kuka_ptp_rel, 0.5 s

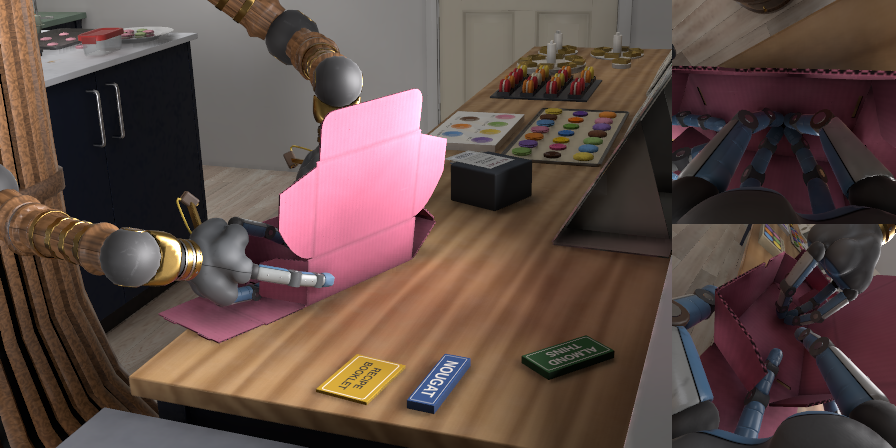R joints 71 -9 -50 100 63 -90 4, 587 -92 841, 37 87 -34, 92 -39 0, 184, tips 0 -109 171, 32 5 189, 0 94 181, -18 1 185. L joints 36 51 -91 95 57 -84 -9, 623 21 823, -1 -18 -98, -38 91 -16, 8, tips 0 13 178, 14 0 179, 0 -14 179, -14 0 179. Torso joints 418. Base. Camera 1238 -1339 1411, -38 86 -34, 92 39 -5

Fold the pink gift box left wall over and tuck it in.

R: PTP_REL {A1 -0.01, A2 0.05, A3 -0.03, A4 -0.05, A5 0.03, A6 0.05, A7 0.01}
R: GRIP(144.0)
R: SET_thumb({thumb_x 0.0, thumb_y 52.5, thumb_z 6.4})
R: SET_middle({middle_x 0.3, middle_y 1.2, middle_z -1.5})
L: PTP_REL {A1 -0.04, A2 0.00, A3 0.02, A4 -0.07, A5 0.02, A6 0.01, A7 -0.03}
L: GRIP(18.6)
